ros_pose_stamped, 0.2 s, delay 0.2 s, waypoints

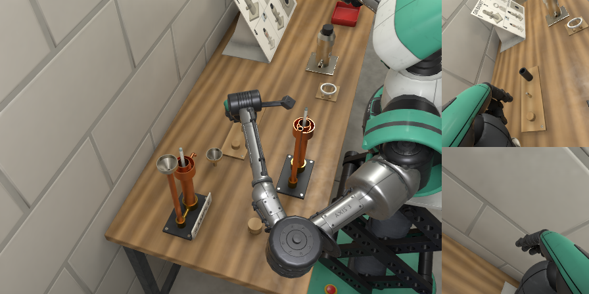R 564 -237 372, 0 0 -100, 100 0 0, 96, tips 15 -12 123, 21 106 124, 4 106 125, -13 107 122, -28 104 102. L 426 92 172, 1 0 -100, -39 92 0, 71, tips 15 12 123, 15 -104 124, 6 -44 74, -10 -40 66, -21 -39 60. Camera 185 830 1009, 26 -59 -76, -94 -35 -5
right_pose: {position: {x: 0.5643, y: -0.2372, z: 0.3718}, orientation: {x: -0.707, y: -0.707, z: 0.000, w: 0.000}}
right_gripper: {position: 0.0960}
right_thumb: {thumb_x: 0.0149, thumb_y: -0.0119, thumb_z: 0.1231}
right_index: {index_x: 0.0211, index_y: 0.1056, index_z: 0.1242}
right_middle: {middle_x: 0.0039, middle_y: 0.1062, middle_z: 0.1253}
right_ring: {ring_x: -0.0126, ring_y: 0.1067, ring_z: 0.1216}
right_little: {little_x: -0.0282, little_y: 0.1043, little_z: 0.1022}
left_pose: {position: {x: 0.4257, y: 0.0924, z: 0.1720}, orientation: {x: -0.201, y: 0.980, z: 0.001, w: 0.004}}
left_gripper: {position: 0.0710}
left_thumb: {thumb_x: 0.0148, thumb_y: 0.0118, thumb_z: 0.1231}
left_index: {index_x: 0.0147, index_y: -0.1045, index_z: 0.1241}
left_middle: {middle_x: 0.0062, middle_y: -0.0439, middle_z: 0.0738}
left_ring: {ring_x: -0.0098, ring_y: -0.0400, ring_z: 0.0660}
left_little: {little_x: -0.0210, little_y: -0.0389, little_z: 0.0596}

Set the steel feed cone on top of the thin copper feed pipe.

right_pose: {position: {x: 0.5645, y: -0.2375, z: 0.3719}, orientation: {x: -0.707, y: -0.707, z: 0.000, w: 0.000}}
left_pose: {position: {x: 0.4720, y: 0.1034, z: 0.1353}, orientation: {x: -0.339, y: 0.941, z: 0.003, w: 0.005}}
left_gripper: {position: 0.0712}
left_thumb: {thumb_x: 0.0148, thumb_y: 0.0121, thumb_z: 0.1230}
left_index: {index_x: 0.0148, index_y: -0.1058, index_z: 0.1236}
left_middle: {middle_x: 0.0061, middle_y: -0.0437, middle_z: 0.0736}
left_ring: {ring_x: -0.0098, ring_y: -0.0400, ring_z: 0.0654}
left_little: {little_x: -0.0208, little_y: -0.0390, little_z: 0.0597}
